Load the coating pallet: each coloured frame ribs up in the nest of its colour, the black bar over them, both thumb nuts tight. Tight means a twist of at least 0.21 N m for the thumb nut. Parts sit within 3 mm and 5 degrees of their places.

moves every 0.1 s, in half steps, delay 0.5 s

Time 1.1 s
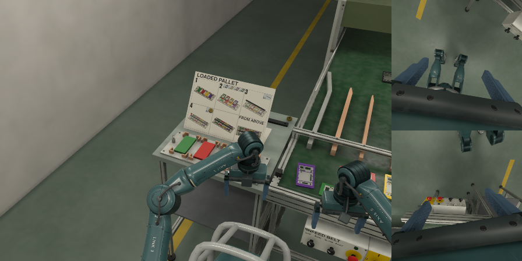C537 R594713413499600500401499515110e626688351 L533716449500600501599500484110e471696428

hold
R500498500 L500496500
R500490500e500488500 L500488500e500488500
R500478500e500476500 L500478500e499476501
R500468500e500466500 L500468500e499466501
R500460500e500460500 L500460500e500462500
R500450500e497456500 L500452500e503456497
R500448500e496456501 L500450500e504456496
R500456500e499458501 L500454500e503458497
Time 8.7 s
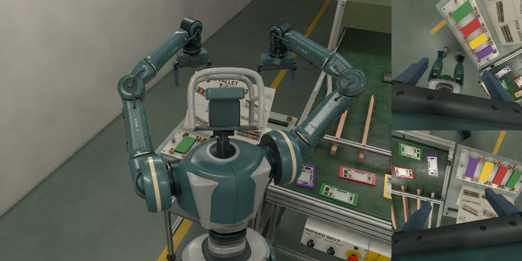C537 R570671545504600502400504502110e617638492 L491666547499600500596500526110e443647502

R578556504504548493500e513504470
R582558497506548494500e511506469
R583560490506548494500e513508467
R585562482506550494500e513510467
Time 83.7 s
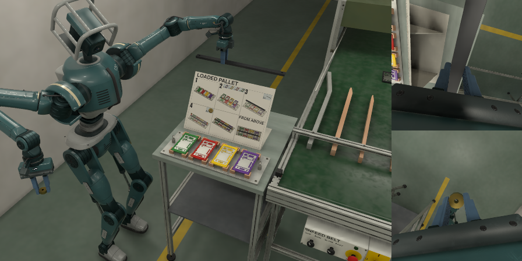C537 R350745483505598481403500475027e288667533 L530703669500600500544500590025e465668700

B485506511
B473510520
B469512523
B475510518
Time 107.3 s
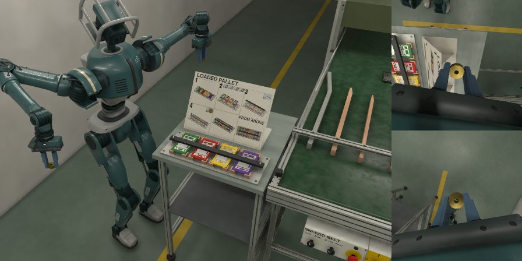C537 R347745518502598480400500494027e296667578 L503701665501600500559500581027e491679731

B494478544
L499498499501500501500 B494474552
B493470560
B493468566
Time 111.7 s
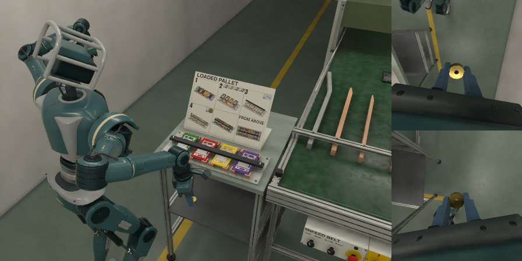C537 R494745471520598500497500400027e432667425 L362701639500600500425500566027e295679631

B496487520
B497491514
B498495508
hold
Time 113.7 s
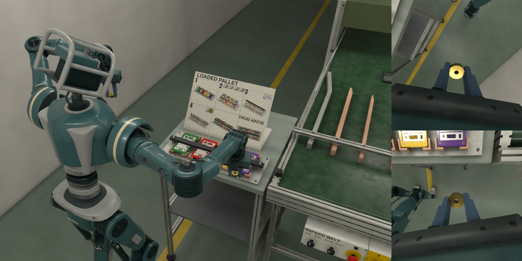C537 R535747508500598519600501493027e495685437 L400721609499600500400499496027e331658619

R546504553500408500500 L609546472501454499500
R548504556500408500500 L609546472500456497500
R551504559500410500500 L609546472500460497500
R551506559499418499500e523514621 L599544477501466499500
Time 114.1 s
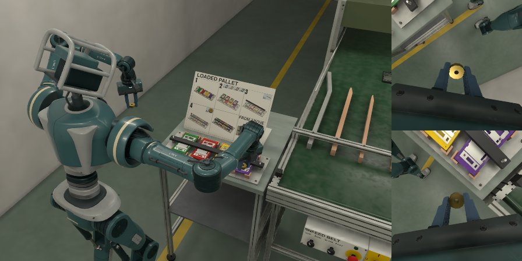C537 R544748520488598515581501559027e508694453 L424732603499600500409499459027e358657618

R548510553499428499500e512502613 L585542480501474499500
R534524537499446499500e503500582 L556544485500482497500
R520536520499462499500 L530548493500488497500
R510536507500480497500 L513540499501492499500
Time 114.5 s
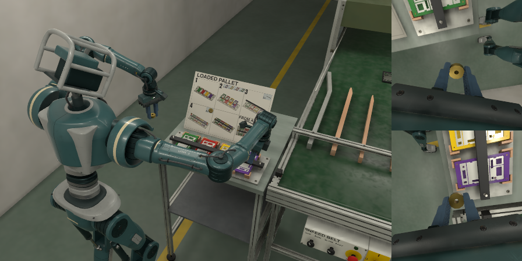C537 R553749531481598506532500595027e515702470 L445741597499600500425499434027e377661614

R504528501 L506530500
R501516499 L501514501
L499504501
hold
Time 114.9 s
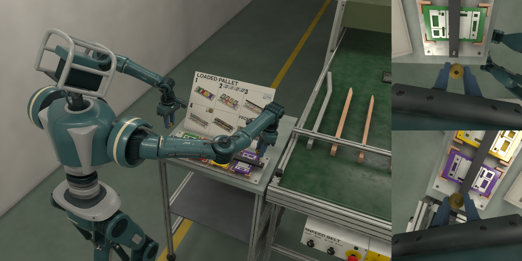C537 R563753542480598494476501597027e518704496 L464752593500600500440500420027e396672605

hold
hold
hold
R501500501 L500500500
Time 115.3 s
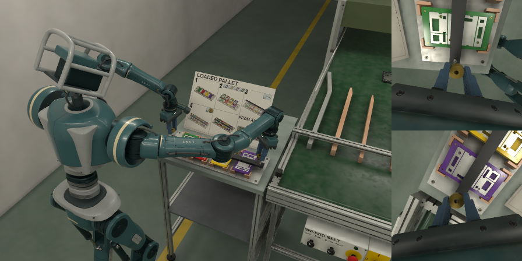C537 R564758543481598493471501596027e518706497 L465758593500600501442500418027e397674605

R501504501 L501504501
R501506501 L501508501
R501508501 L500508503
R503508503 L500506503
R503508503 L501506504
R503508500 L503508503
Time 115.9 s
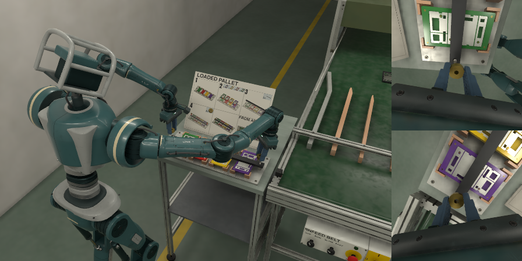C537 R564758543482598493471501596027e518705497 L465758593500600501442500418027e397674605

R503508500 L503508500
R501508499 L503508497
R501506499 L503506497
R501506499 L501506499
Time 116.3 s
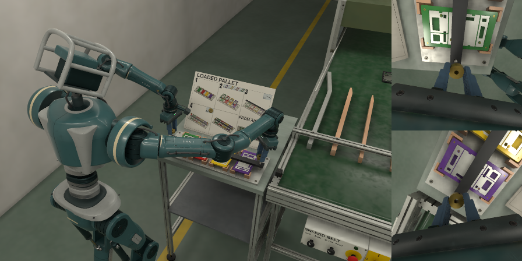C537 R564760543481598493471501596027e518706498 L465760593500600500442500418027e397675605

R500506500 L501506499
R500506500 L501506499
R501506501 L501506499
R501506501 L501506499
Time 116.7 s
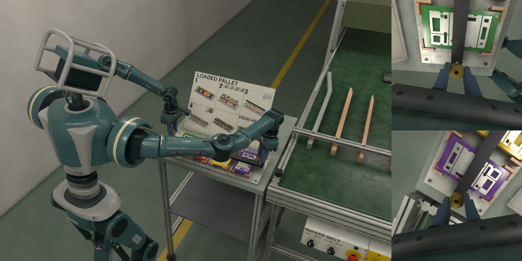C537 R565762543482598493471501596027e518707499 L465761593500600501442500418027e398676605

R500508500 L500508500
R500510500 L499508501
R500508500 L499508501
R500506500 L500508500
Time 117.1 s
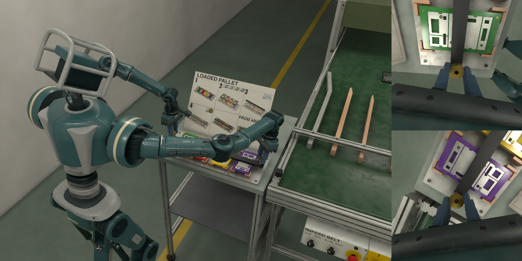C537 R565763543482598493471501596027e518707499 L466763593500600500442500418027e399677604

R500502500500500500500
hold
hold
R499502501500546500500 L499504499499548499500
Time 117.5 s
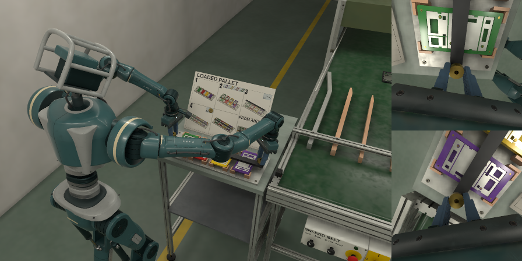C537 R565765543482598493471501596027e517708499 L466765593500600501442501418027e399678604

R500502503500592500500 L499502499499596499500
R500504503500608497500 L499502499500612500500
R501504501500608497500 L499502499500614500500
R501504501500608497500 L499502499499612499500
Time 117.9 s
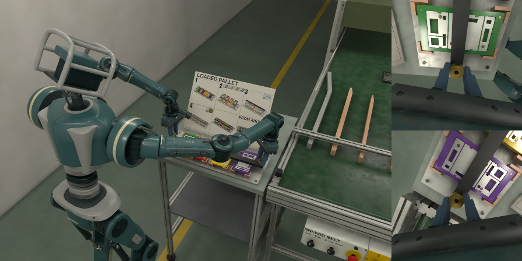C537 R565765543481598493471501596027e517708500 L466765593500600501442501418027e399679604

R501504501500610497500 L499502499499612499500
R503504503499610499500 L500502500499612499500
R503506503499610499500 L500502500499612499500
R503506503500610497500 L500502500499612499500
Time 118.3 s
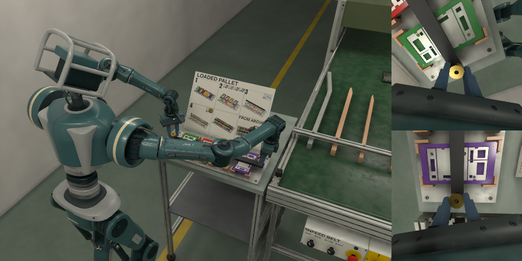C537 R565765543481598506535501594027e518709494 L466765593500600500404500473027e398681606

R503506503499608496500 L500502500499614499500
R503506503499608496500 L500502500499614499500e496506504
R504504501500610497500 L501502499497612497500
R506504503500610497500 L501502499497612497500
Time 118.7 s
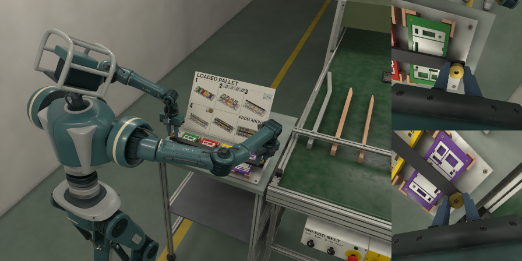C537 R565765543491598518593502537027e517709482 L465765593500600500416500555027e397685608

R506504503500610497500 L501502499499612499500
R506504503499608496500 L501502499499614499500
R504504501499608496500 L501502499499614499500
R504504501499610496500 L501502499499612499500
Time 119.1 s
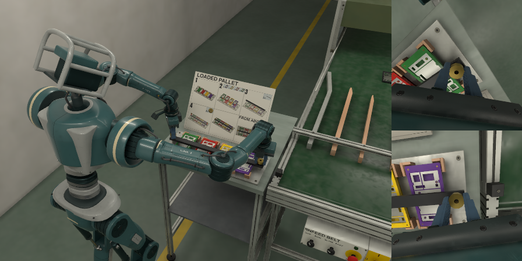C537 R565765543509598517585502447027e516707474 L465765594499600500497500600027e396688610

R504502501499610496500e506506540 L503502497499612499500
R504502501499608496500 L503502497499612499500
R504502501499608496500 L503502497499614499500
R504502501500610497500 L501502496499614499500
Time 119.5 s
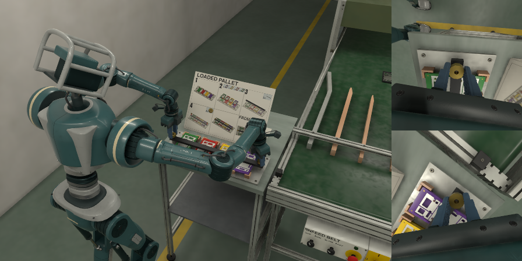C537 R565765543518598505519502402027e516709477 L465765594499600500574500567027e396691610

R504502501500610497500 L501502496499612499500
R503502500499610496500 L501502496499612499500
R503502500499608496500 L501502496499614499500
R503502500499608496500 L501502496499614499500e500500500
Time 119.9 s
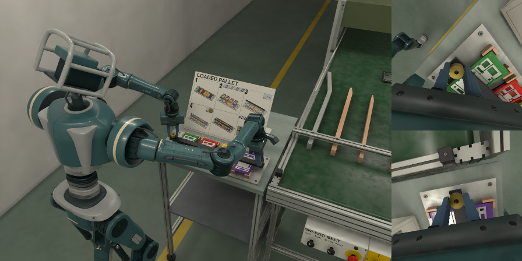C537 R565766543516598491448501414027e517710483 L465765594499600500600501499027e396693611

R501502501499602496500 L500502497499604499500
R501502501497564497500 L500502497499564499500
L500502497499524499500
hold
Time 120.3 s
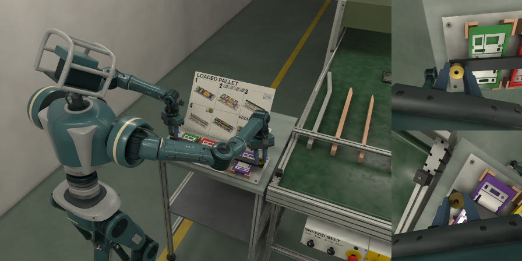C537 R565766543501598481400500491027e517712495 L466765594499600501555501417027e396695611

R501502501500500497500
hold
hold
L500500500500500500500
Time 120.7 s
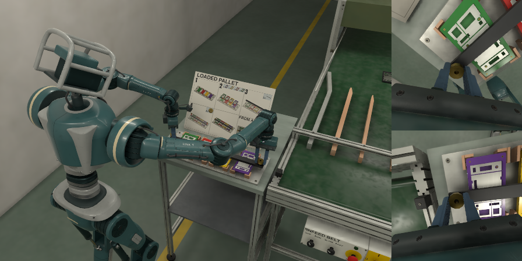C537 R565766543492598482408500539027e516712500 L466765594500600501508501400027e396695611

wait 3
R501502501499498499514 L500500500500500500514
R501502501499498499512 L500500500500500500512
hold
R501500499
R501500499501496499500 L500500500500496500500
R501498499504462499500 L500500500497460500500
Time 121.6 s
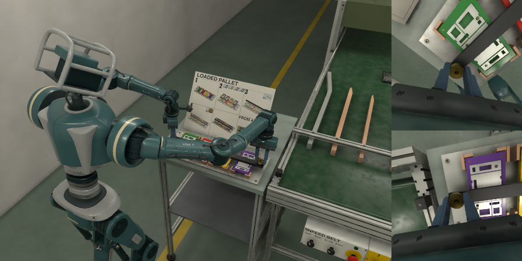C537 R565766543492598482408500540027e516712500 L466765594500600501507501400027e395695611

R501498501506418500500 L499500499497416500500
R501498501509396503500 L499498499500394500500
R500500500510390504500 L499498501501390501500
R501500499509390506500 L500500500499388501500
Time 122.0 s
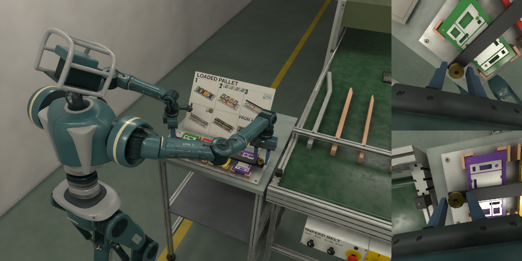C537 R565766543493598482408500539039e516712500 L466765594500600501507501400039e395695611

R500500500507390507500 L500502500499388501500
R499500501506390508500 L499502501500390500500
R500500500506390508500 L500500500500390500500
R500500500503390508500 L500498500499390501500
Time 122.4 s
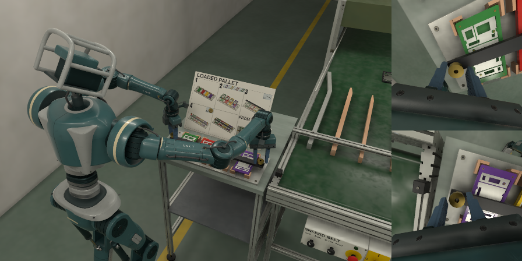C537 R566766544502599485401500488039e517712494 L466765593500600500556500417039e395694611

R500500500501390510500 L500500500499390501500e503486497
R500500500500390511500 L500500500501388501500
R500500500499388510500 L500500500501388501500
R499500501497388506500 L500500497500390500500
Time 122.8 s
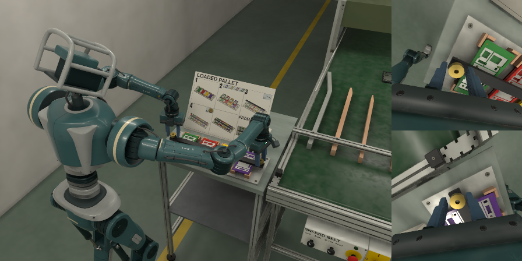C537 R565766543507600495443500418039e517711486 L466765593500600500599500488039e395693611

R500500500497390503500 L500500500500390500500
R500500500499390501500 L500500500499390501500
R500500500501390501500 L500500500499390501500
R500500500501390501500 L500500500500390503500
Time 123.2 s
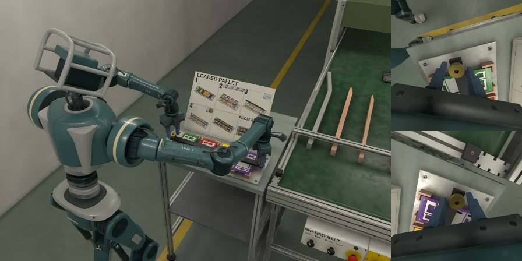C537 R565765543501600501533501406039e517710486 L466765593500600500567500574039e396690610

R500500500500388503500 L500500500501390501500
R500500500499388501500 L500500500501388501500
R500500500500390500500 L500500500499388501500
R501500499501390501500 L500500500500390500500e504482493
